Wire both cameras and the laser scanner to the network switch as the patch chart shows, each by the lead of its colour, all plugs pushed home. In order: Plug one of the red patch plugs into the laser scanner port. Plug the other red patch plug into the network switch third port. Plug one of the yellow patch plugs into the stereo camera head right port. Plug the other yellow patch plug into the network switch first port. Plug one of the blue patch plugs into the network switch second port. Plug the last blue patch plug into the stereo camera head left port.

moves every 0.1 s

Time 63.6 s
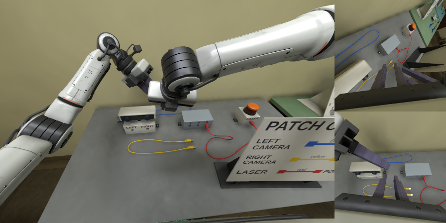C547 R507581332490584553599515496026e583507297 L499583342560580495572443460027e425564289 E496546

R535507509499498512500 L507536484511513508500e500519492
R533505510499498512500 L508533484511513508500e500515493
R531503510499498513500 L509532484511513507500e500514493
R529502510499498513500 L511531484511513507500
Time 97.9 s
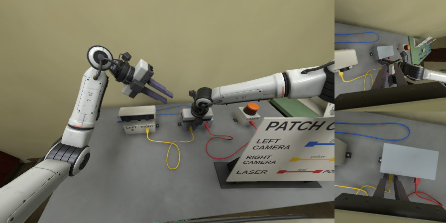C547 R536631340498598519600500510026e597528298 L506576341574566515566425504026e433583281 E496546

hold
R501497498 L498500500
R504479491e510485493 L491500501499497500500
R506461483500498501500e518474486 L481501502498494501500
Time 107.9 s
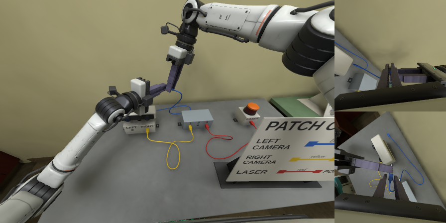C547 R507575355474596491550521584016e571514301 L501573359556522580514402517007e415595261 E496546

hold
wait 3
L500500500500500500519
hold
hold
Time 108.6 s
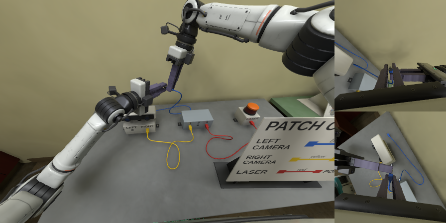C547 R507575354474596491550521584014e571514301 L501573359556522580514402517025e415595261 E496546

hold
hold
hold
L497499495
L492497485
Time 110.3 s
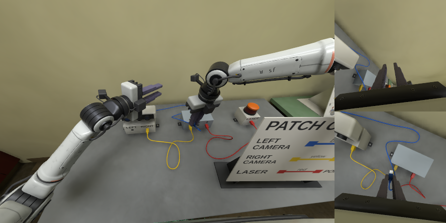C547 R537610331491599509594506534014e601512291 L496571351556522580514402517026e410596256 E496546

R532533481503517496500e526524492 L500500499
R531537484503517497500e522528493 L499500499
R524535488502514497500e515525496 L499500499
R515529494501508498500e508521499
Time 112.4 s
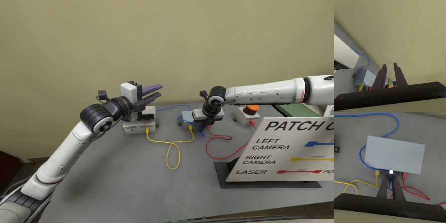C547 R549631339499599514600500510014e607531293 L496571351556522580514402517026e410596255 E496546

R499500507
R499499510
R498499512
R498499512
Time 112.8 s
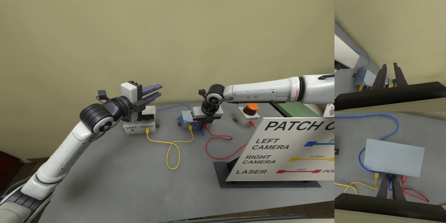C547 R549631341499599513600500510014e605532294 L496571351556522580514402517026e410596255 E496546

R498499514
R498500514
hold
R499499504
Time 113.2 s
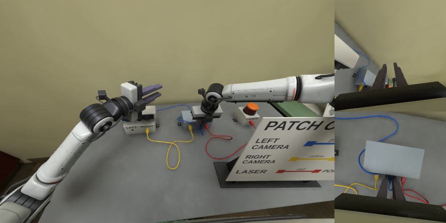C547 R548631343499599512600500510014e604532295 L496571351556522580514402517026e410596256 E496546

R500499499
R500499498
hold
hold
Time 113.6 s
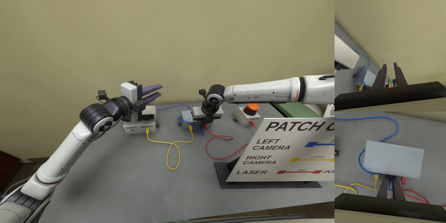C547 R549631342499599515600500510014e605532293 L496571350556522580514402517026e410596255 E496546

R499499498500500500512
hold
hold
hold
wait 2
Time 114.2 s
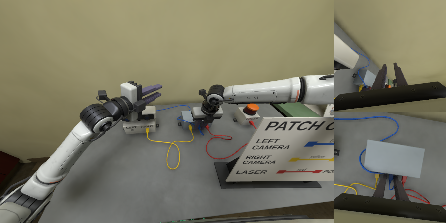C547 R548631342499599515600500510026e606532294 L496571351556522580514402517026e410596255 E496546

R500493499500500499500e499493500 L498501500500499500500
R499480496501500498500e500484498 L496502501499499500500
R494466495504499496500 L490503504497498500500
R490456497507497492500 L480507508494496500500
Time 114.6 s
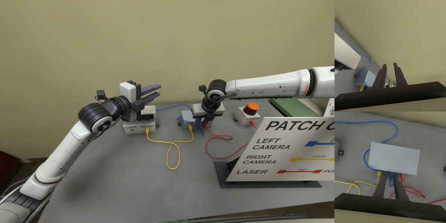C547 R547622340502598518599497510026e605526293 L494571351554524581514403520026e409596255 E496546

R484450500510496489500 L472511511492494500500
R480450502511496488500 L466513514490493500500e487490501
R477451504512496489500 L461515515488492500500e485487503
R475452507513495491500 L458518515486491500500
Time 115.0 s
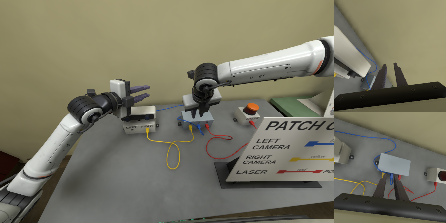C547 R539600341516592535597478514026e595512294 L479577357546536581511407535026e404592255 E496546

R473454508512495494500 L456520515486490501500
R472456509511495498500e478476497 L455521515485490501500
R473459509510495501500 L455521514484490501500
R474462509508495504500 L456521513484489502500
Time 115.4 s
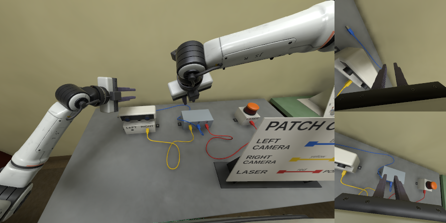C547 R527580345516584552594471517026e586502293 L459587364534555577504418557026e400587258 E496546

R475466510507494508500 L458522511485489502500
R476470510505494512500 L460522509485490502500
R477473509504494514500 L462523507484490502500
R479476508503494516500 L464523505484489503500
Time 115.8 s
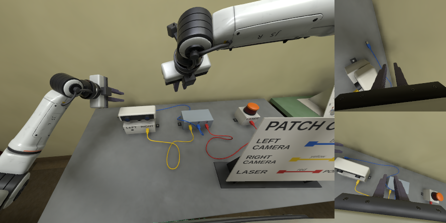C547 R516566349498581559596485523026e589500291 L441596368521573566496434575026e399582263 E496546

R483480508502494517500 L467524503485490503500
R488484508501494518500 L471525501485490503500
R492488507500495518500e529513492 L474527498485490504500
R497492507499495517500 L478531495485490504500
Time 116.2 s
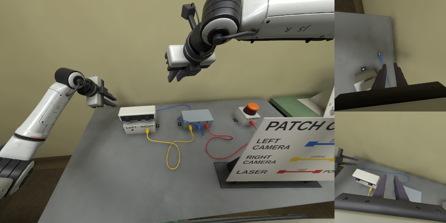C547 R510559352472576559594510531026e600505289 L428608368508587549486453587026e401578269 E496546

R502497506499496514500 L485533493487492503500
R506502504500497509500 L492533492490494503500
R506502502500498505500 L497527494494496502500
R503501501 L499518496
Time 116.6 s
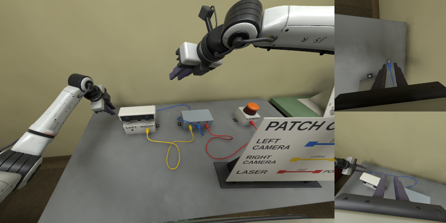C547 R512559354458571557590525536026e609511286 L423622365501594535479466592026e405578271 E496546

R501501500 L499510499
hold
L501501500
L501500500
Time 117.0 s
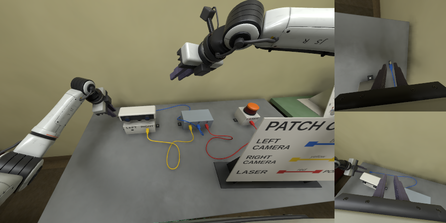C547 R512559354458571557590525536026e609511286 L423624365501594535478466592026e405579271 E496546

hold
hold
L498511504
L497522507500499500500
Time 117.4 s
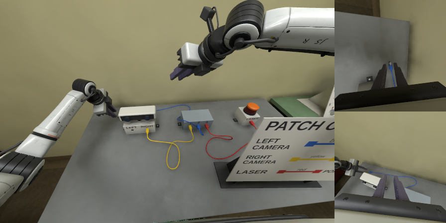C547 R512559354458571557590525536026e609511286 L423628366501594535478466592026e405580271 E496546

R500500501 L498526507
L498523507
L498517506
L499510504
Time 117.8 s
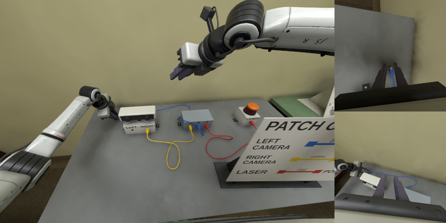C547 R512559354458571557590525536026e609511286 L422637369501594534478467592026e408581272 E496546

L500504502
hold
hold
L500502501500500500474
hold
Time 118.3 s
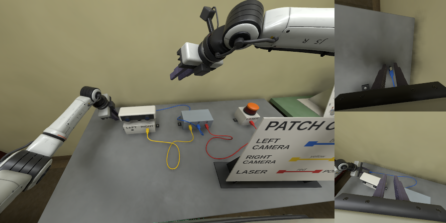C547 R512559354458571557590525536026e609511286 L422637369500594534478467592026e409581272 E496546

hold
hold
hold
hold
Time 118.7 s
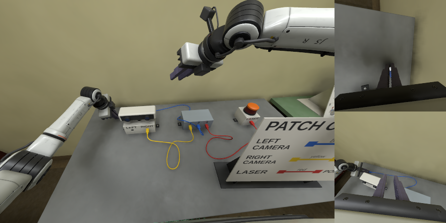C547 R512559354458571557590525536026e609511286 L422638369500594534478467592007e409581272 E496546

hold
hold
L500486500
L501470501501501500500
L505457502502503500500
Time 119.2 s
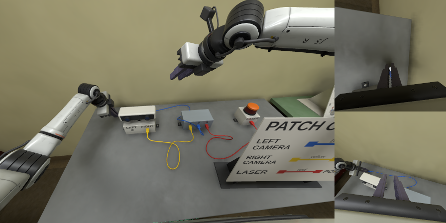C547 R512559354458571557590525536026e609511286 L422631369501593535478465591007e408580272 E496546

L510451503503505499500
L514448504505507498500
L517449504506509498500
L522451505508512497500
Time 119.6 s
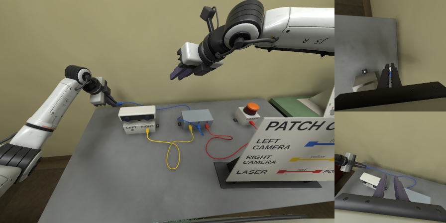C547 R512559354458571557590525536026e609511286 L428609371506591542487459590007e405574275 E496546

L526454505510514496500
L528459504510515496500
L528464503510515497500
L529469502510515497500
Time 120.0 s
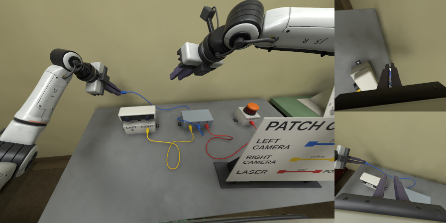C547 R512559354458571557590525536026e609511286 L440590372521583552504446584007e404571276 E496546

L529473502511515496500
L530476501511515496500
L530480500511514496500
L530482499510514496500
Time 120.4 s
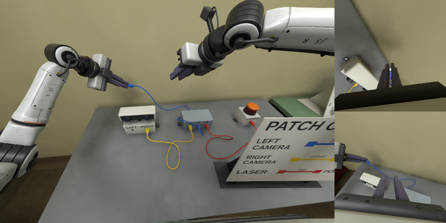C547 R512559354458571557590525536026e609511286 L453579373537572559519432571007e404572275 E496546

L529484498510515496500
L529486498511515496500
L530488497511515497500
L531489496510515497500
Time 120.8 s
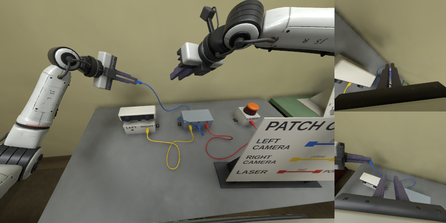C547 R512559354458571557590525536026e609511286 L466573372554560559530421554007e406575275 E496546

L531490496510515496500
L530492495511515496500e511510500
L530493494511515496500e513511500
L530494494510515497500
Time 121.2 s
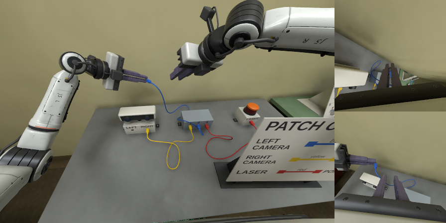C547 R512559354458571557590525536026e609511286 L480569370570548553535412532007e411578275 E496546

L530495494510515497500
L531497492511515496500
L530498492511514496500
L530498491510514496500
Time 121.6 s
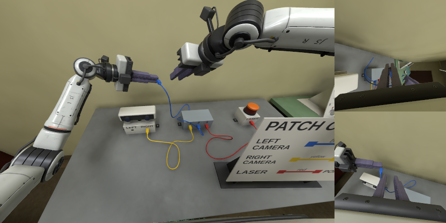C547 R512559354458571557590525536026e609511286 L493568367583536542536407509007e417581276 E496546

L530497491510514497500
L526497492509512498500
L521497493507510498500
L514497495504507498500
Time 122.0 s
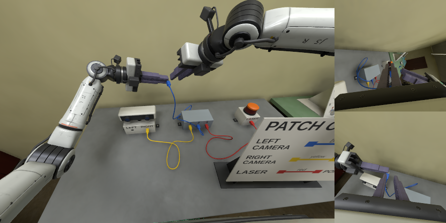C547 R512559354458571557590525536026e609511286 L505566363591528530532406490007e423582279 E496546

L509496497502504499500
L504497498501501500500
hold
hold
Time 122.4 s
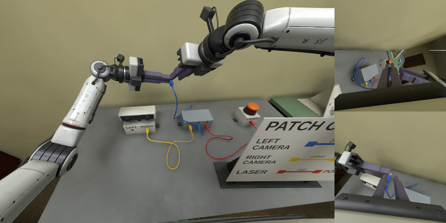C547 R512559354458571557590525536026e609511286 L507565362592526528531406487007e424581280 E496546

L500500500
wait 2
R495511500499504501500
R491521501498508501500
R491521501497507500500
